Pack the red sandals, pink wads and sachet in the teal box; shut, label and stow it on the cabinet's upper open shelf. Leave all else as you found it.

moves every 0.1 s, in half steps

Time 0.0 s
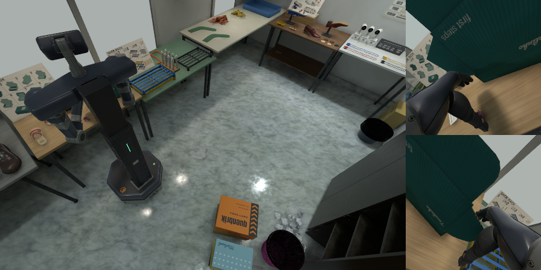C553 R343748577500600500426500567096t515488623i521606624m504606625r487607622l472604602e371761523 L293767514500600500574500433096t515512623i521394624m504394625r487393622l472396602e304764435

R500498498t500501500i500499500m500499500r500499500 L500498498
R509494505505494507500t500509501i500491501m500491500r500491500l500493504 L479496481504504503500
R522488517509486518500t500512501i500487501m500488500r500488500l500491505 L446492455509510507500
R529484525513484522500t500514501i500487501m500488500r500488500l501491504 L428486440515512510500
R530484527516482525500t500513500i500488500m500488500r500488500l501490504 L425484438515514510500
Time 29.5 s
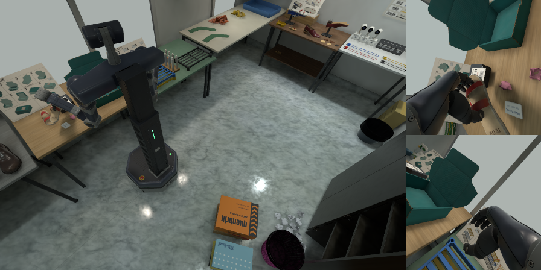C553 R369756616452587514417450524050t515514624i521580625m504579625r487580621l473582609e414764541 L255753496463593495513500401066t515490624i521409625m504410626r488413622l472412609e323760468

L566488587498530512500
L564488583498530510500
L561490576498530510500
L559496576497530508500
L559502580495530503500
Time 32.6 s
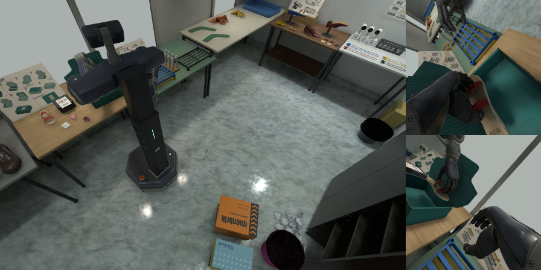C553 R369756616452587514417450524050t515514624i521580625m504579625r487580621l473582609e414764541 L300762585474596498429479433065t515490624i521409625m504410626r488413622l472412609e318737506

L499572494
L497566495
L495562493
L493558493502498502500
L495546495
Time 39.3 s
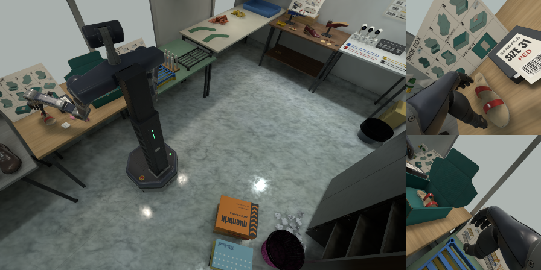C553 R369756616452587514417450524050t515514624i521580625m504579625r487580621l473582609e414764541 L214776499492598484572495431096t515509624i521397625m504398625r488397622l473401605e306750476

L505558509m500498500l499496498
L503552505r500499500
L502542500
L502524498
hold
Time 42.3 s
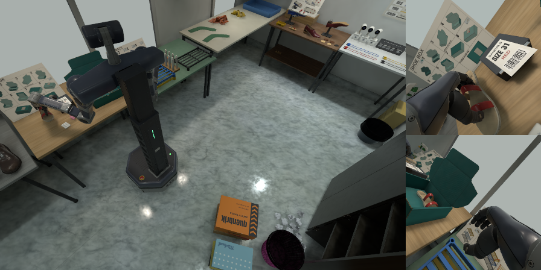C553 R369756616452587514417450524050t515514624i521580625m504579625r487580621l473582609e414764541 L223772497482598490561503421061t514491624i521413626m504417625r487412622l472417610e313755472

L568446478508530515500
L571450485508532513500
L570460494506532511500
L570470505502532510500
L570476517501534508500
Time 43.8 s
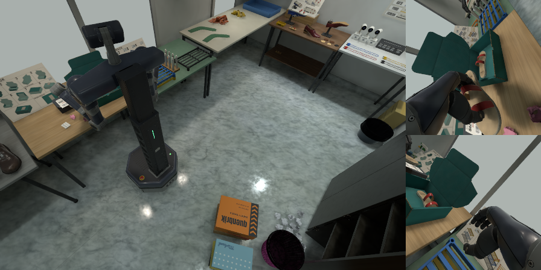C553 R369756616452587514417450524050t515514624i521580625m504579625r487580621l473582609e414764541 L280755521466593515468503405061t515491624i521413626m504417625r487413622l472417610e332762465

L556504571490532497500
L553504575489530494500e478488541
L550506581489528492500
L545508588489528490500
L539510591490528488500
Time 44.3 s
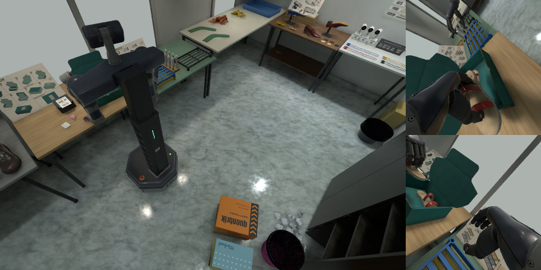C553 R369756616452587514417450524050t515514624i521580625m504579625r487580621l473582609e414764541 L295758544476596513442496419061t515491624i521413626m504417625r487413622l472417610e325759476

L539508591490528488500
L540508585489526490500
L524504552495516495500
L508498515t500485499r501502500
hold
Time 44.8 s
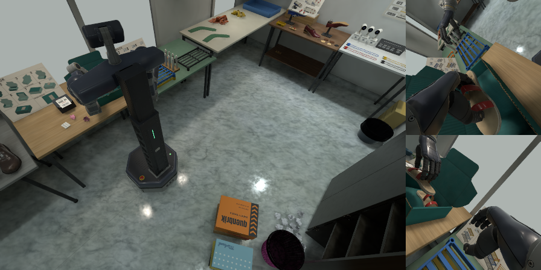C553 R369756616452587514417450525050t515514624i521580625m504579625r487580621l473582609e414764541 L303760561484598508428494431061t515491624i521413626m504417625r488412622l472417610e320752488

hold
hold
hold
L498500498
hold
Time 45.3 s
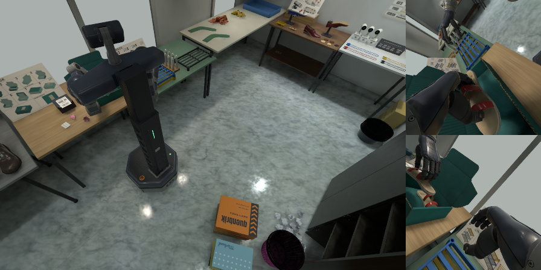C553 R369756616452587514417450525050t515514624i521580625m504579625r487580621l473582609e414764541 L303760561484598509428495431061t515491624i521413626m504417625r488412622l472417610e320752488

hold
hold
L499530496
L499564496
L501574496
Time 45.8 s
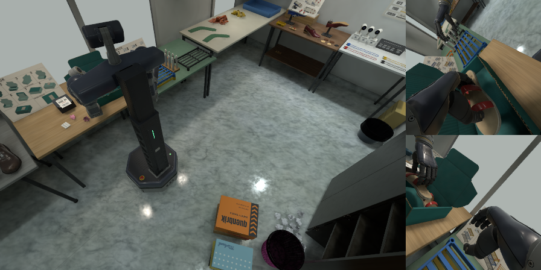C553 R369756616452587514417450524050t515514624i521580625m504579625r487580621l473582609e414764541 L303769561484598509428495431061t515491624i522413626m504417625r488412622l472417610e322754485

L502572498
L502570500500502500500
L500564500
L500550498
L500536498
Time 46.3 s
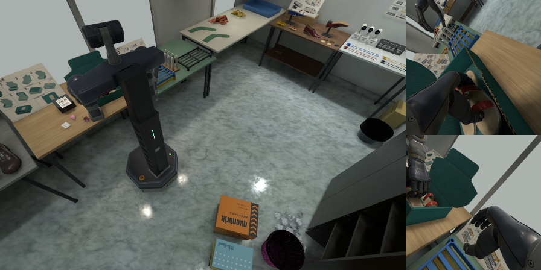C553 R369756616452587514417450524050t515514624i521580625m504579625r487580621l473582609e414764541 L303787561484598509428495431061t515491624i522413626m504417625r488412622l472417610e326758479

L500518498
L502504498
L502500498
hold
Lt501489500i499508500r500502500
Lt500496500i500503500r500501500
Lt500501500i500499500m500499500r500499500l500499500
Lt500502500i500498500m500497500r500497500l500497500
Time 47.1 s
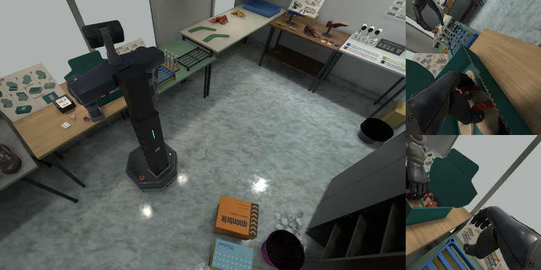C553 R369756616452587514417450524050t515514624i521580625m504579625r487580621l473582609e414764541 L303788561484598509428495431064t515493624i521412625m504417625r488412622l472416610e326758479

Lt500503500i500497500m500496500r500496500l500497500
Lt500504500i500496500m500495500r500495500l500496500
Lt500509500i500492500m500490500r500492500l500492498
Lt500507500i500495500r500495500l501493498
Lr500498500l500493497
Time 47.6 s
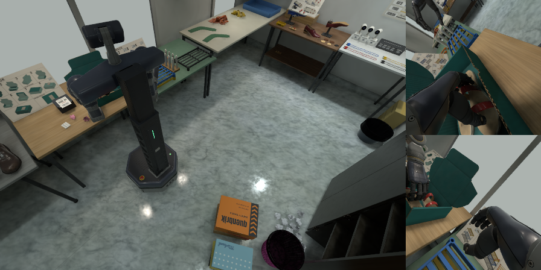C553 R369756616452587514417450524050t515514624i521580625m504579625r487580621l473582609e414764541 L303788561484598509428495431082t515502624i521404626m504405625r488403622l473406608e326758479

hold
L500492498
L498462500
L498430500
L499418496500498500500
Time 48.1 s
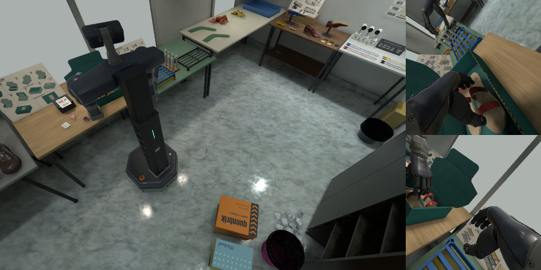C553 R369756616452587514417450524050t515514624i521580625m504579625r487580621l473582609e414764541 L303778561484598509428495431083t515502624i521404626m504405625r488403622l473407608e325757481

L498422488500494498500
L491438468501484496500
L486452449501474496500
L482462434499470494500
L481468428499468494500
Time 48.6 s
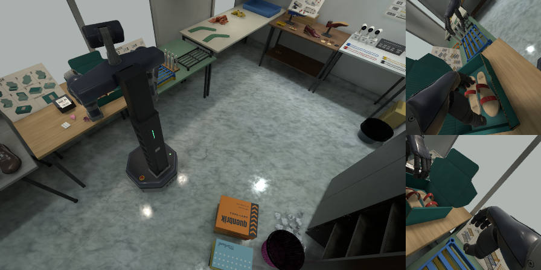C553 R369756616452587514417450524050t515514624i521580625m504579625r487580621l473582609e414764541 L300764551486599507441497419083t515502624i521404626m504405625r488403622l473407608e324757479

L481476428499466494500
L480484430499466494500
L480492432499466494500
L480500432499468494500
L480510430499468494500
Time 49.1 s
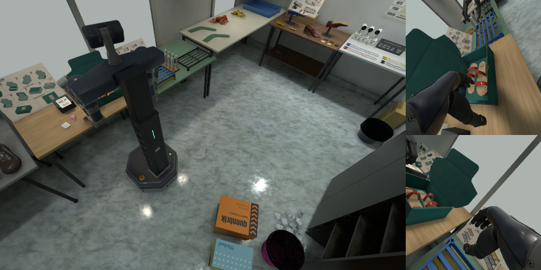C553 R369756616452587514417450524050t515514624i521580625m504579625r487580621l473582609e414764541 L293761530491600503473500404083t515502624i521404626m504405625r488403622l473407608e329761471

L482516431499466494500
L482524431499466494500
L482528433499466494500
L482530431499466494500
L483530429499468494500
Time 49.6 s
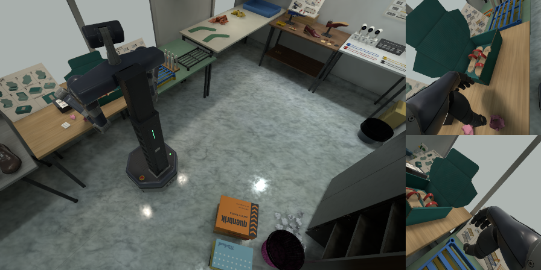C553 R369756616452587514417450524050t515514624i521580625m504579625r487580621l473582609e414764541 L288768511497600500506500400083t515502624i521404626m504405625r488403622l473407608e340764460

L483526429501468494500
L486522433501468496500
L492514458498480498500
hold
hold
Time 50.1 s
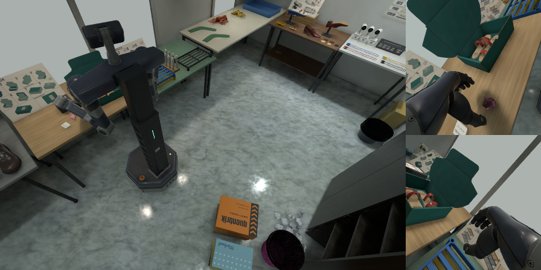C553 R369756616452587514417450524050t515514624i521580625m504579625r487580621l473582609e414764541 L285772500500600500524500403083t515502624i521404626m504405625r488403622l473407608e348764455

L502500500
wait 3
L502500498
hold
L502498498
hold
hold
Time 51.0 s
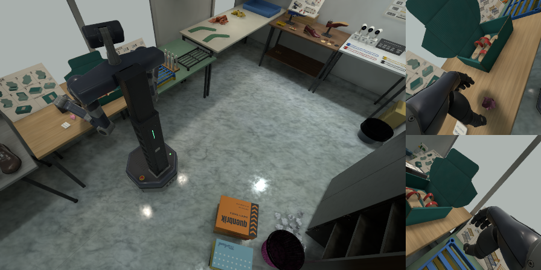C553 R369756616452587514417450524050t515514624i521580625m504579625r487580621l473582609e414764541 L286772500500600500524500403083t515502624i521404626m504405625r488403622l473407608e348764455

L505532497t500499500m500501500r500504500l499500500
L509564493t501494501i499502500m500502500
L511572494t500497500i500503500m500503500r500501500l500499500
L510566498t500497500i500501500m500501500r500501500
L506558501t500493500i500504500m500502500
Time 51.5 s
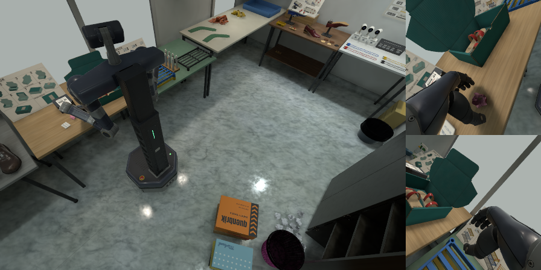C553 R369756616452587514417450524050t515514624i521580625m504579625r487580621l473582609e414764541 L288787499500600500524500403077t515498625i521406626m504407625r488406622l473407608e357763449

L502546502t500499500i500501500m500501500
L502526500t500495500i500504500m500503500
Lt500503500i500499500m500501500
Li500499500
L500498498i500499500m500499500
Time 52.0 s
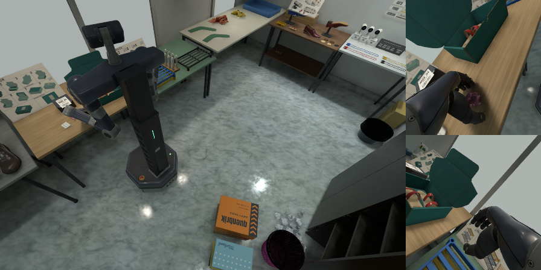C553 R369756616452587514417450524050t515514624i521580625m504579625r487580621l473582609e414764541 L288793499500600500524500403073t515497625i521408626m504409625r488407622l473406608e359763447

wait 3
L500498500
hold
hold
L500500498
hold
Lt500494500i500508500m500508500r500507500l500507502
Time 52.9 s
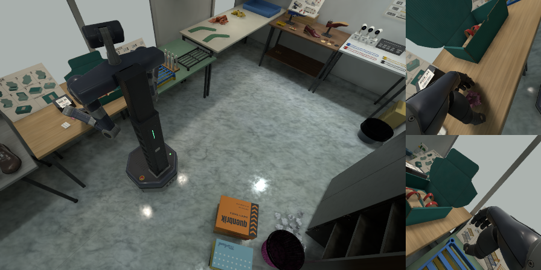C553 R369756616452587514417450524050t515514624i521580625m504579625r487580621l473582609e414764541 L288793500500600500524500403073t515497625i521409626m504409625r488408622l473407608e359763448

Lt500491500i500511500m500512500r500511500l500510502
Lt500491500i500511500m500512500r500511500l500513501
Lt500491500i500511500m500512500r500512500l500511500
Lt500492500i500512500m500512500r500512500l500510499
Lt500491500i500513500m500512500r500513499l500511500
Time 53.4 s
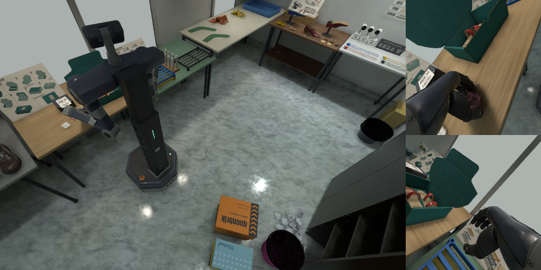C553 R369756616452587514417450524050t515514624i521580625m504579625r487580621l473582609e414764541 L288793500500600500524500403039t515483625i521428626m504429625r488427622l473426609e359763448

Lt500490500i500513500m500512500r500513499l500512500
Lr500512500l500511500
Lt500496499i500500499m500500499r500504500l500503500
Lt500492498i500499499m500500498
hold
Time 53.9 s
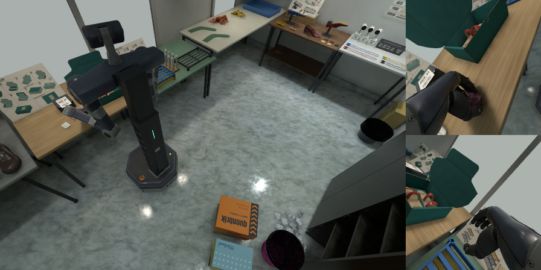C553 R369756616452587514417450524050t515514624i521580625m504579625r487580621l473582609e414764541 L288793500500600500524500403031t516479625i521434625m504431626r488438621l472436609e359763448

Lt499490498i500506499m500508498r500504500l500504500
Lt499492499i500507499
hold
Lt499491498r500501500
L500484500
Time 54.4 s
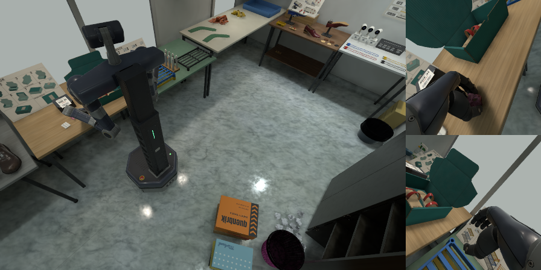C553 R369756616452587514417450524050t515514624i521580625m504579625r487580621l473582609e414764541 L288793500500600500524500403028t515479625i521438625m504434625r488441622l472440609e359763448

L502456500
L498440516
L492442541
L488444563
L489440575
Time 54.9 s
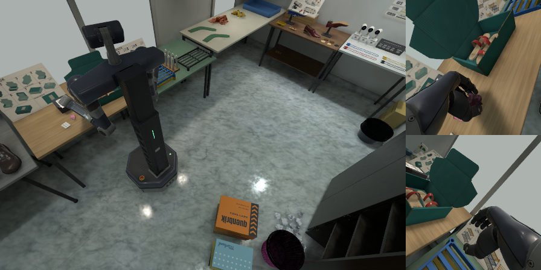C553 R369756616452587514417450524050t515514624i521580625m504579625r487580621l473582609e414764541 L286777510500600500524500403027t515478624i521438625m504435625r488441622l472440609e349764453

L492442582
L494448582
L497454585
L499460587t499492499i499502499r500501499
L500466591e460482561
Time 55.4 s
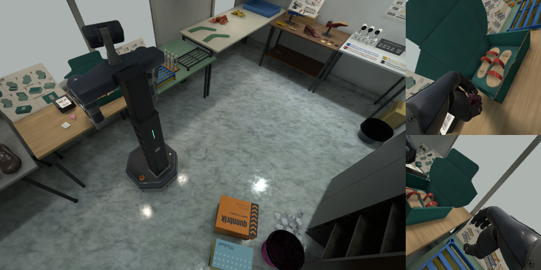C553 R369756616452587514417450524050t515514624i521580625m504579625r487580621l473582609e414764541 L284765535500600499524499403026t515478624i521438625m504435625r488441621l472440609e332762468

L503472598
L505476600
L503476600
L503480575
L501490533
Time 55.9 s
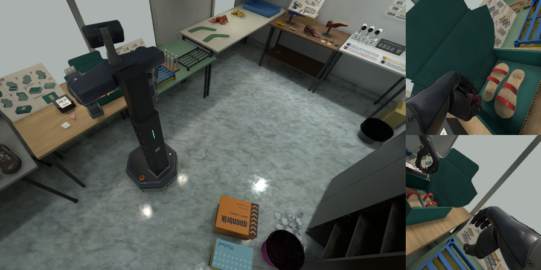C553 R369756616452587514417450525050t515514624i521580625m504579625r487580621l473582609e414764541 L285759559500600499524499403026t515477624i521438625m504435625r488441621l472440609e324755484

hold
hold
hold
hold
L502534500
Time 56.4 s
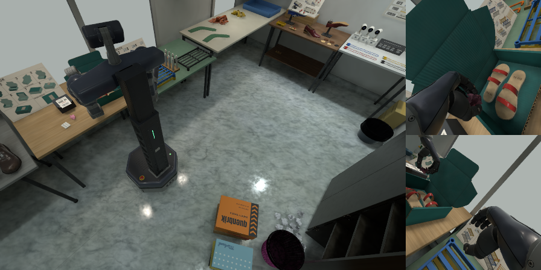C553 R369756616452587514417450525050t515514624i521580625m504579625r487580621l473582609e414764541 L285759559500600500524500403026t515477624i521438625m504435625r488441621l472440609e324755485

L502568502
L502580502
L500578500
L500574500
L498566500
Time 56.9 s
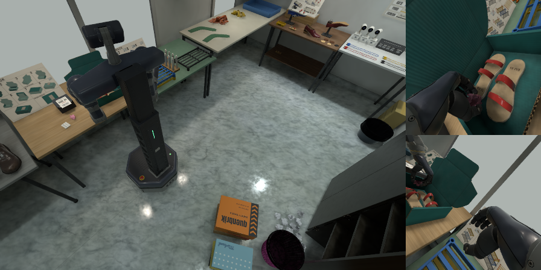C553 R369756616452587514417450524050t515514624i521580625m504579625r487580621l473582609e414764541 L285781560500600500524500403026t515477624i521438625m504435625r488442621l472440609e329759477

L498554498
L498540498
L498522498
hold
Lt498493499
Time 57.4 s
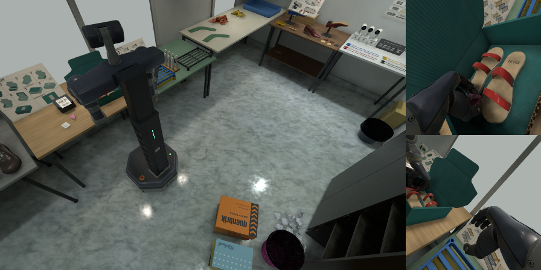C553 R369756616452587514417450524050t515514624i521580625m504579625r487580621l473582609e414764541 L285789560500600500524500403026t515477624i521438625m504435625r488442621l472440609e331760475

hold
L502498498t498494499i500502500m500503499
Lt500498500i500501500m500501500
Lt501501500i500499500m500499500r500499500l500499500
Lt501502500i500497500m500498500r500498500l500497500
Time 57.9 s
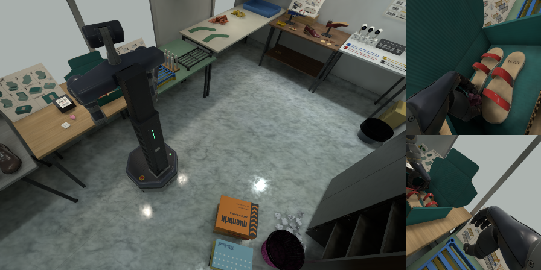C553 R369756616452587514417450524050t515514624i521580625m504579625r487580621l473582609e414764541 L285789560500600500524500403028t515479625i521437625m504434626r487441621l472440609e331761474

Lt500503500i500496500m500497500r500496500l500496500
Lt500504500i500495500m500496500r500495500l500495500
Lt500510500i500486500m500487500r500486500l498481500
Lt500506500i500487500r500482500l500481500
Ll501487499
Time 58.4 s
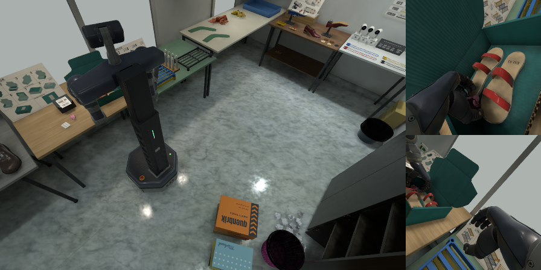C553 R369756616452587514417450524050t515514624i521580625m504579625r487580621l473582609e414764541 L285789560500600500524500403051t515487625i521422625m504421626r487423621l472419610e331760475

Lr500493500
Li500499500
hold
L500492498i500499500
L500460498t500499500
L502426498
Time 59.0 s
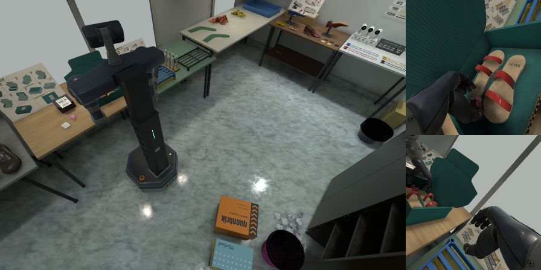C553 R369756616452587514417450524050t515514624i521580625m504579625r487580621l473582609e414764541 L285783560500600500524500403052t515487625i521420625m504420626r487419621l472417609e330760475

L503410494
L502410486500496500500
L510416463500488500500
L517426442500482498500
L515436431500480498500
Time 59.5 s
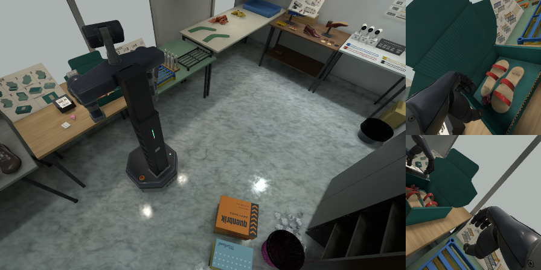C553 R369756616452587514417450524050t515514624i521580625m504579625r487580621l473582609e414764541 L287760551500600501533501406052t515487625i521420625m504420626r487419621l472417609e328758479

L507446428498480500500
L493468428498484500500
L479492428498488500500
L461518425498492500500
L449534425
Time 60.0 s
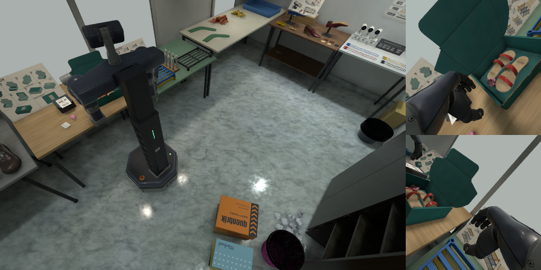C553 R369756616452587514417450524050t515514624i521580625m504579625r487580621l473582609e414764541 L283756534499600500545500410052t515487625i521420625m504420626r487419621l472417609e329761473

L442540426500498500500
L442542428500496500500
L445540425
L445536421500498500500
L441536420500496500500
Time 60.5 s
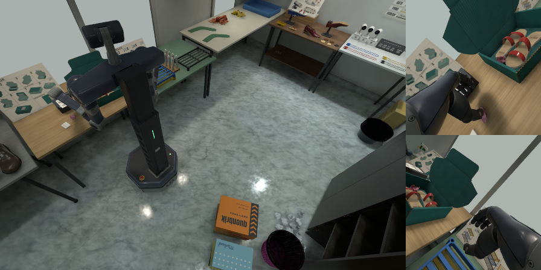C553 R369756616452587514417450524050t515514624i521580625m504579625r487580621l473582609e414764541 L265768511500600500547500412052t515487625i521420625m504420626r487419621l472417609e332762466

L442534426
L465520454
hold
L500498498
L502498500
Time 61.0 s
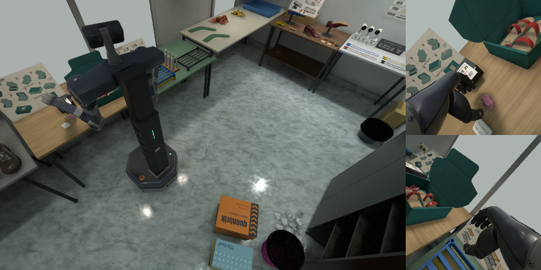C553 R369756616452587514417450524050t515514624i521580625m504579625r487580621l473582609e414764541 L258772503500600500548500412052t515487625i521420625m504420626r487419621l472417609e330762465

L502500500500496500500t500504500i500496500m500496500r500496500l500496500
L504512503502484502500t500512500i500489501m500489500r500488500l500491499
L503522507504472503500i500490500
L503526507504466503500
L503530505504468503500
